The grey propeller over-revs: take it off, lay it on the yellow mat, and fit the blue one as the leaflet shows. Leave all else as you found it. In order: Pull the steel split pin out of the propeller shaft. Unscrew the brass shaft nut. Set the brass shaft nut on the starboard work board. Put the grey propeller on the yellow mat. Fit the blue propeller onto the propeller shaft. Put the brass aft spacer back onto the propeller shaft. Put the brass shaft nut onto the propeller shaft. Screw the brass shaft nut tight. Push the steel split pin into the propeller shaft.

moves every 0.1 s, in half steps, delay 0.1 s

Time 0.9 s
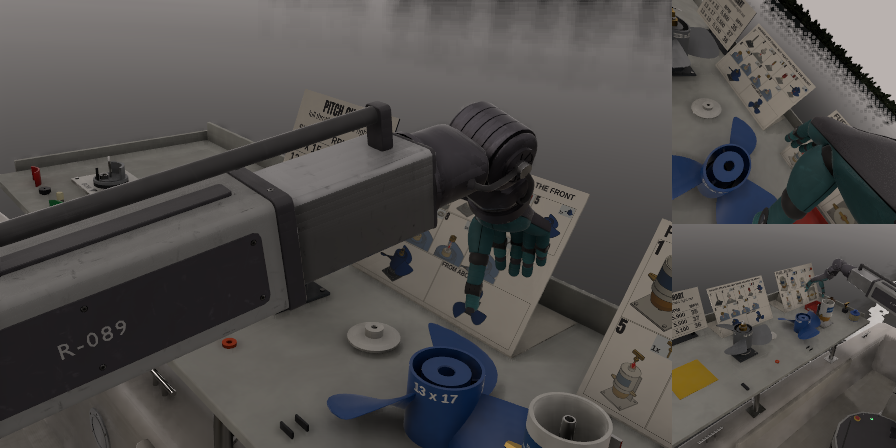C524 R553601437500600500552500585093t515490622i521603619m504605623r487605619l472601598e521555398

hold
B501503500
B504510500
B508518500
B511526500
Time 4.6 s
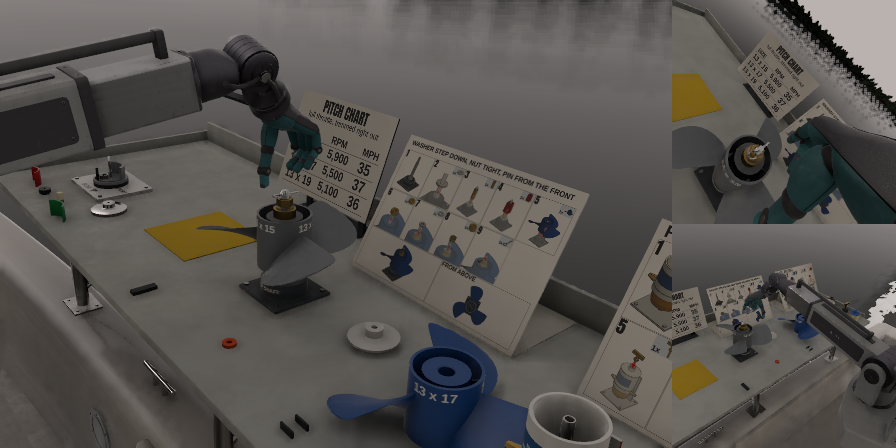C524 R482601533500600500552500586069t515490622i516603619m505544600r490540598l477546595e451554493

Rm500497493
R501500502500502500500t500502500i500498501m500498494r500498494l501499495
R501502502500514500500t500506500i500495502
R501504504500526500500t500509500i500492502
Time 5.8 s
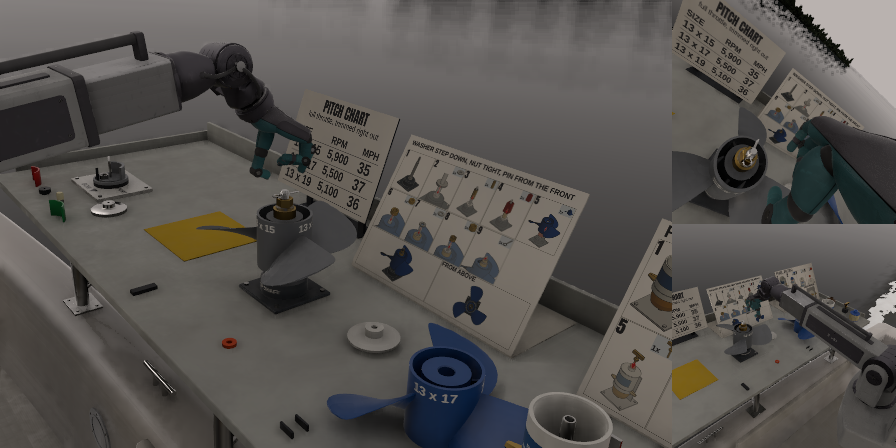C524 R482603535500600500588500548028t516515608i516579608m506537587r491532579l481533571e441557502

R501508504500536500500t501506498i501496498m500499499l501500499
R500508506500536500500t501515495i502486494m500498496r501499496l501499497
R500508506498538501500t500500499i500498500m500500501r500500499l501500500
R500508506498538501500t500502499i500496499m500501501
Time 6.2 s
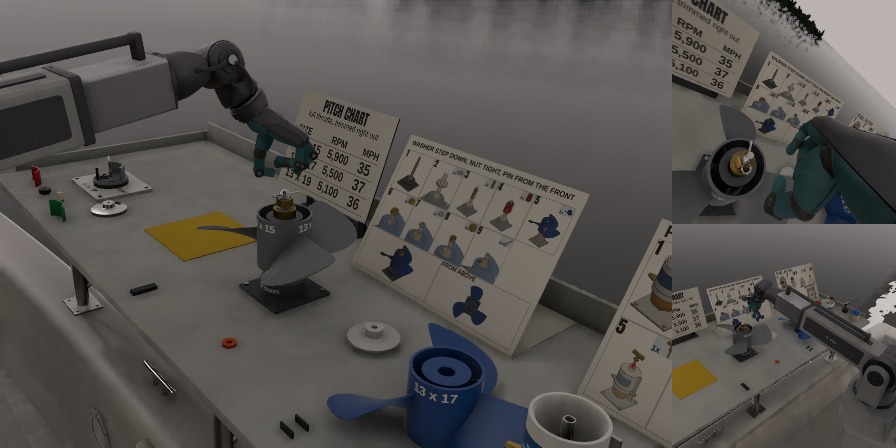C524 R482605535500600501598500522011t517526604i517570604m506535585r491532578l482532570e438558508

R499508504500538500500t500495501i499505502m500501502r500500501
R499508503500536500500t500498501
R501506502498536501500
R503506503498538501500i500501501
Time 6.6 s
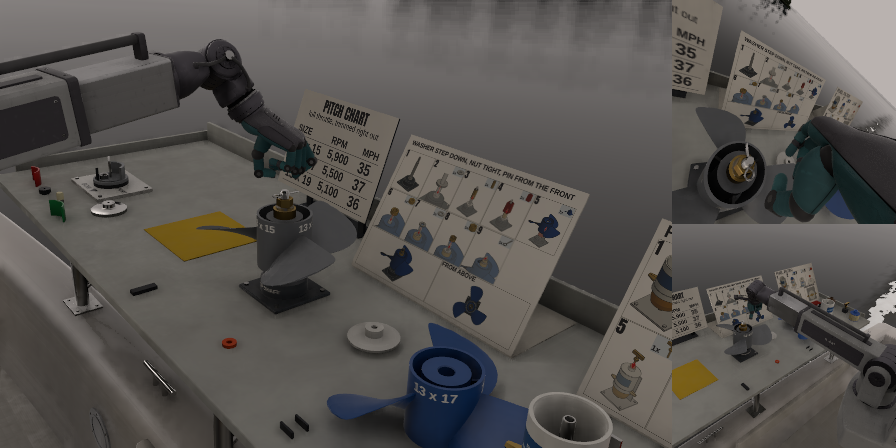C524 R482607536500600501600500493012t517526604i517569604m506536586r491532578l482532570e437559516

R502506506500538500500
R500506506500538500500
R499506504498538501500
R499508504498538501500
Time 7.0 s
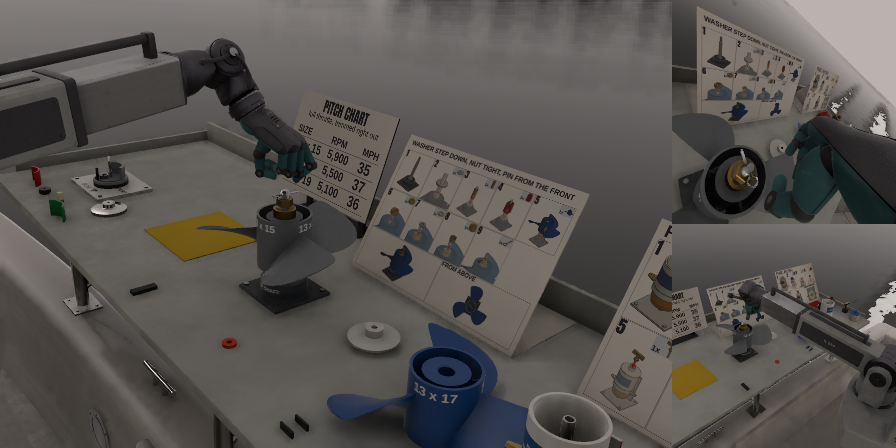C524 R482608537500600501594500465013t517525604i517570605m506536586r491532578l482532570e438560524

R499508503498536501500
R499508503500536500500
R499506503500538500500
R499506504498536501500
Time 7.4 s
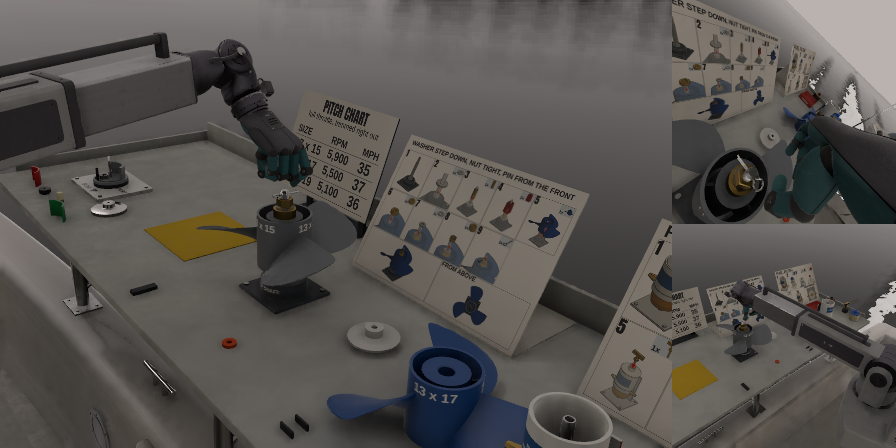C524 R481609537500600501581500441013t517525604i517570605m506536586r491532578l482532570e441561531

R499506504499530503500
R501506504501524502500
R503504501500514500500
hold
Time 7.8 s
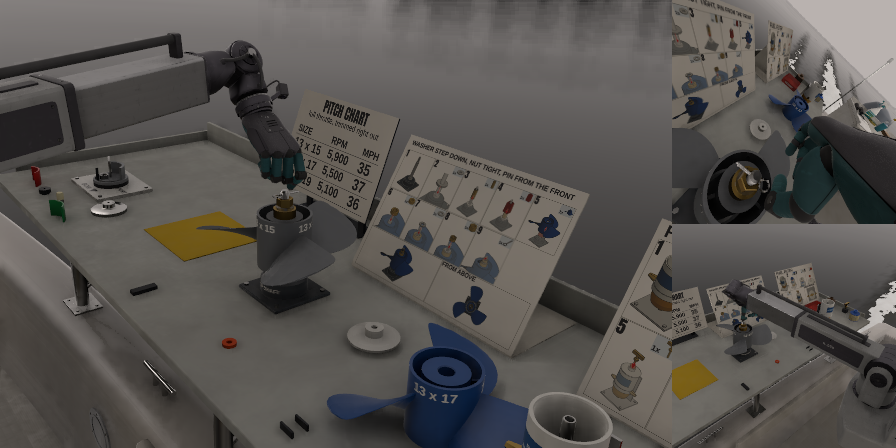C524 R481611538500600501564501424013t517525604i517570605m506536586r491532578l482532570e444562537

hold
hold
hold
R489512510t500502500i500498500
R477524520t500504499i500496499r500500499
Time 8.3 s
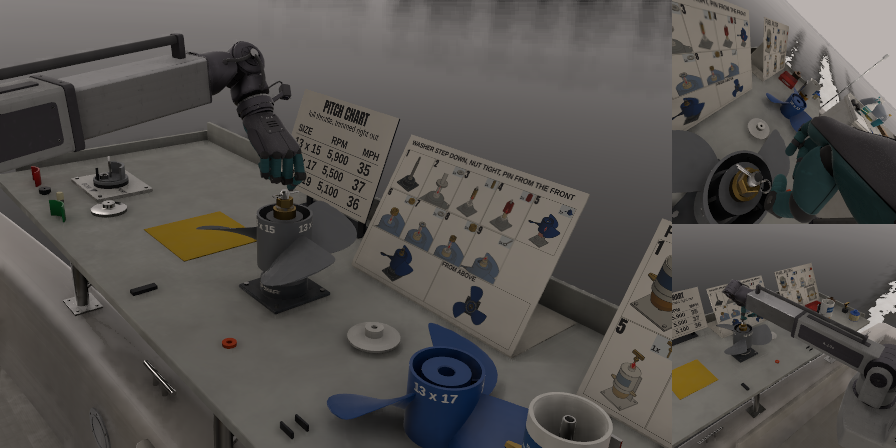C524 R481611538500600500563500422013t517525604i517570605m506536586r491532578l482532570e445563538

R479526520t500501500i500499500
R487522513t501503499i501496499
R495518504t500499500i500501500
R500516500
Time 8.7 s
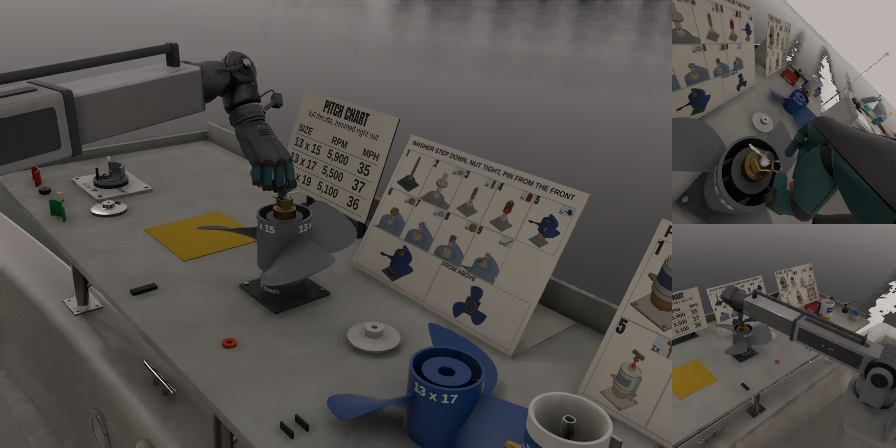C524 R477616542500600500563500422008t517528603i518567605m506536586r491532578l482532570e441567541

R502510499
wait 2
Rt501501500i500499500
Rt500505501i500495500
hold
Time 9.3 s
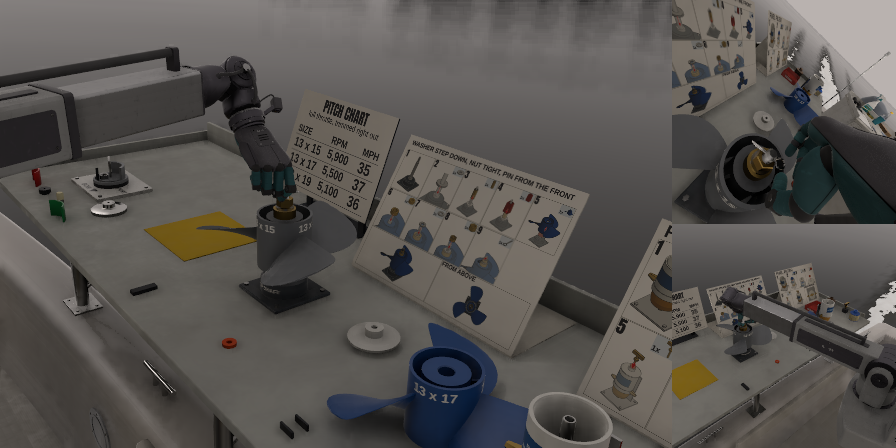C524 R477618542500600500563500422010t517527604i518568605m506536586r491532578l482532570e441569541

Rt500504500i500495499
Ri501495499
Ri501495499
Rt500502500i501495499
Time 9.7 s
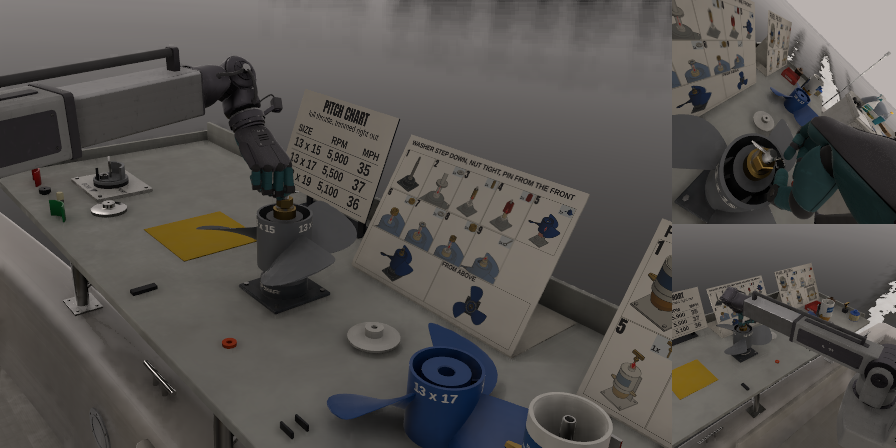C524 R477618542500600500563500422001t517532604i518562604m506536586r491532578l482532570e441569541

Rt500503500i500495499
Rt500504500i500496499
Rt500504500i500496499
Rt500501499i500498499
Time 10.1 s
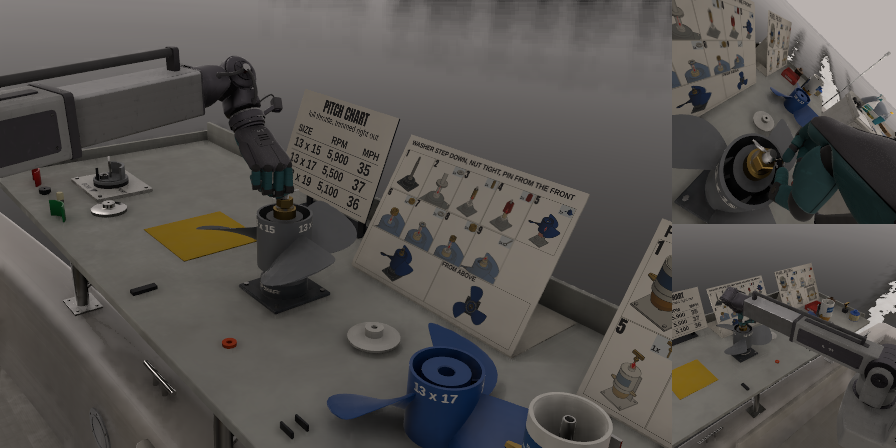C524 R477618542500600500563500422000t517534605i519558604m506536586r491532578l482532570e441569541

Rt501503497i501496497m500499497r500499496l501500498
Rt501505496i501494496m500498496l502499496
Rm500498496r500499496
Ri501494497m500498496r500499496l502499496
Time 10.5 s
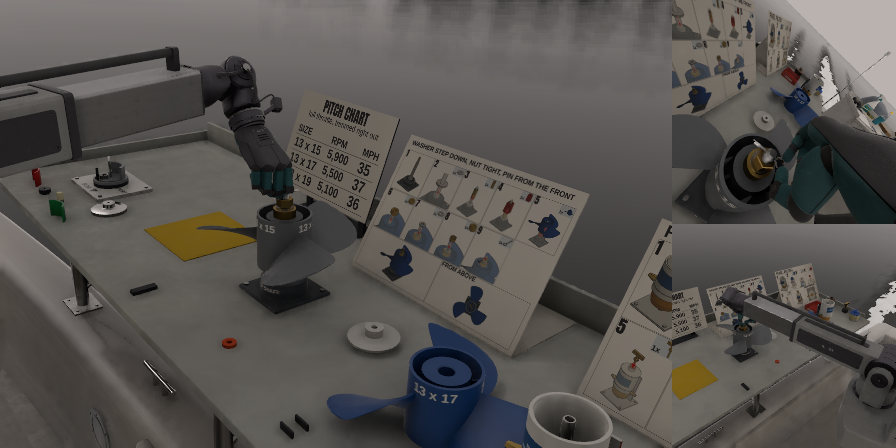C524 R476618542500600500563500422000t518535605i519558604m506535583r492531575l483532567e441569541

Rm500498496r500499496l501499496
Rm501499496r500499496l501499496
Rm501499496r500499496l501499496
R494500494m500499496r500499496l501500497
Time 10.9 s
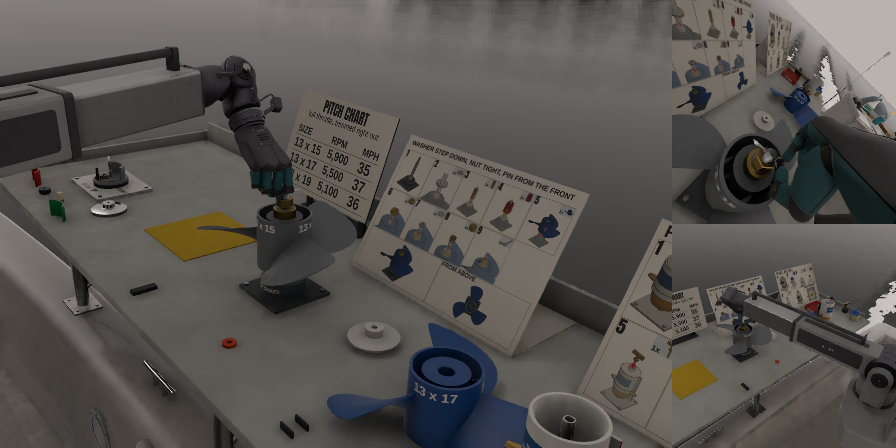C524 R476618542500600500563500422000t518535605i519558604m507533579r492530571l483530562e441569541

R485500488m500499496r500499496
R480500485m500499496r500499496l500501498
R483498487
R482498485m500500497r500500496l500501498
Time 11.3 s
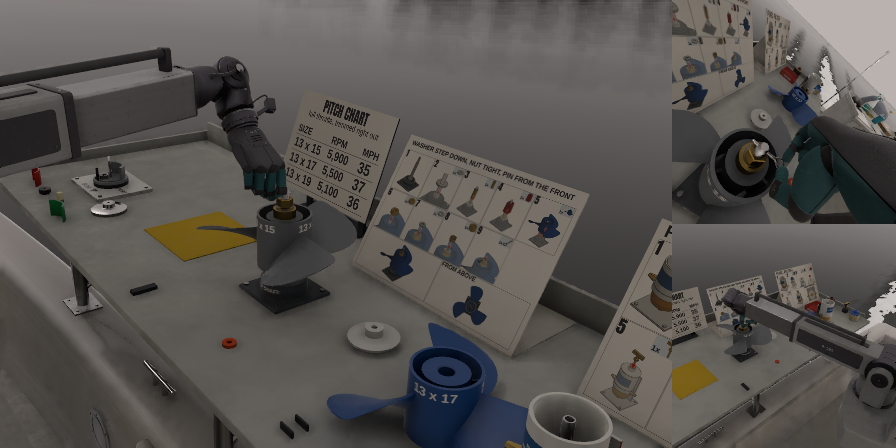C524 R473618539500600500563500422000t518535604i519558604m507532574r492528567l483530558e438569539

R480498484
R475498481
R474500479t499503497m500501498r500500497
R483500487
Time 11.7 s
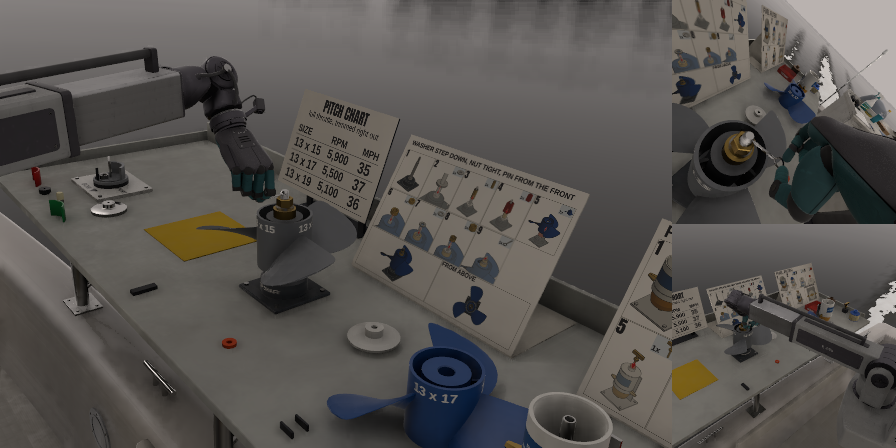C524 R468617535500600501563500422000t518536604i519558605m507532571r492529565l483531556e434568535

R494500496
hold
hold
hold
hold
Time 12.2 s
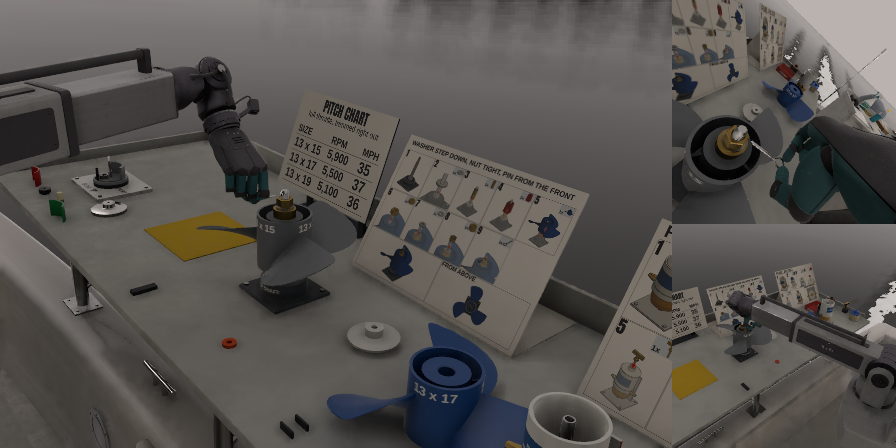C524 R467617534500600500563500422000t518536604i519558605m507533570r492528564l483531556e431568533

R470502487
R437502475
R420502468
R418502468
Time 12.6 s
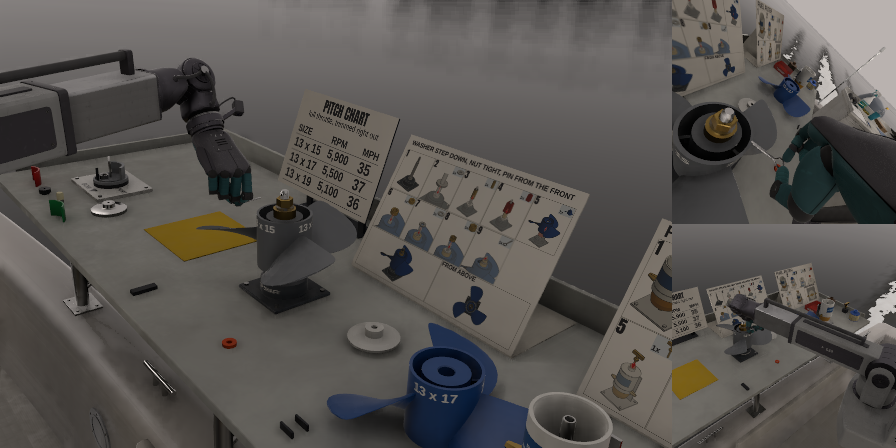C524 R458618531500600500563500422000t518536604i519558605m507533570r492528564l483531556e425568530

R418504468
R422506467
R427516470
R430528475
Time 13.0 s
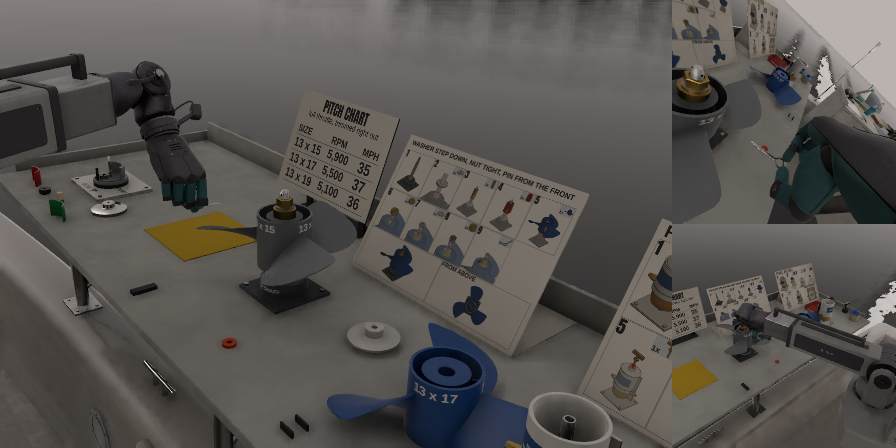C524 R440619523501600501563500423000t518536604i519558605m507533570r492528564l483531556e409569522

R442548479i502493495
R458566480
R477576489
R495580497
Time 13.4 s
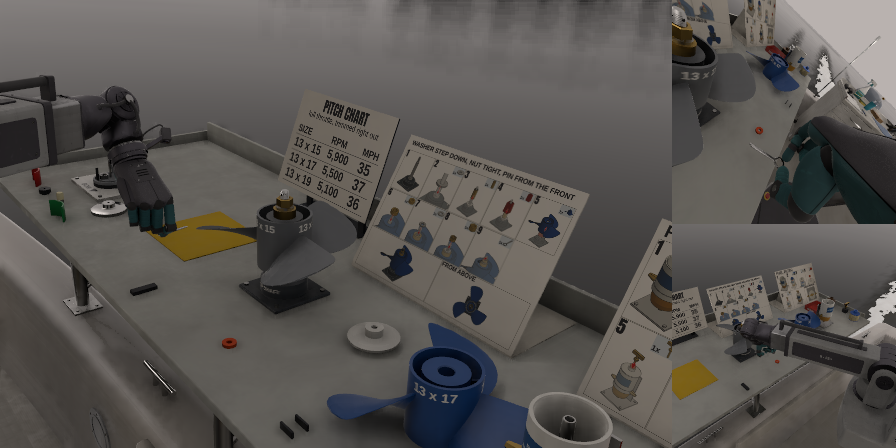C524 R428630519501600500563500422000t518536604i520558604m507533570r492528564l483531556e397577516

R501582504
R501584504
R501582502
R502580499
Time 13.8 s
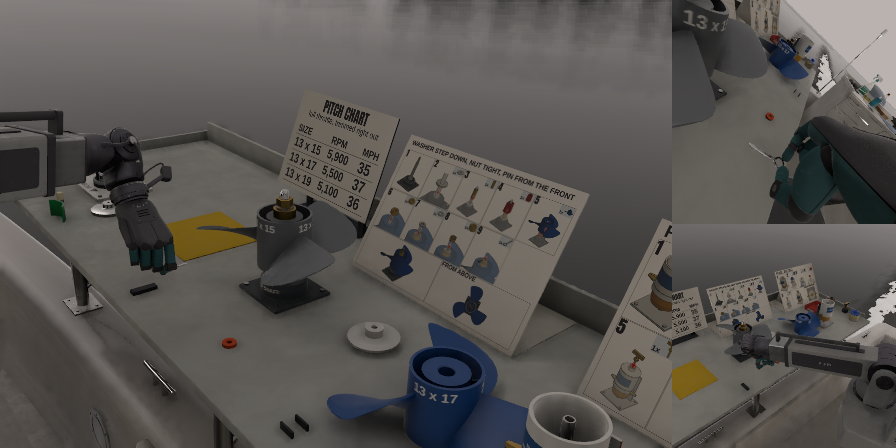C524 R428649519500600500563500422000t518536604i520558604m507533570r492528564l483531556e397592516

R502568499
R503554501
R501536502
R500526500
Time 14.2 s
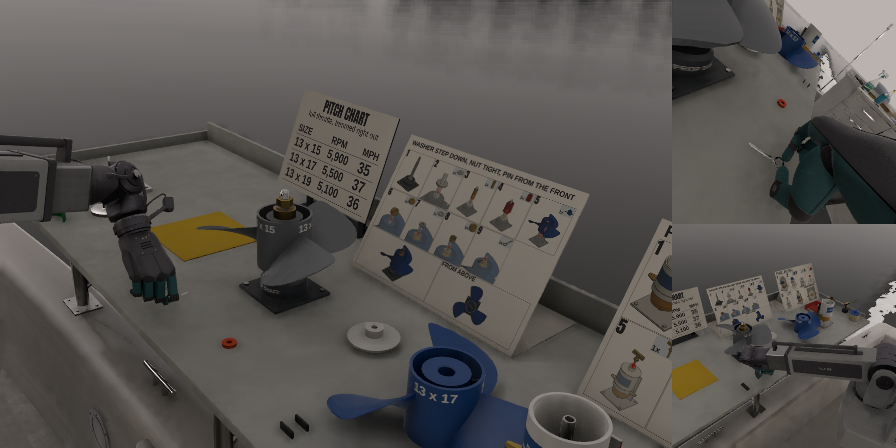C524 R428662519500600500563500422000t518536604i520558604m507533570r492528564l483531556e397605517

R502522499
R504520501
R503514501
hold
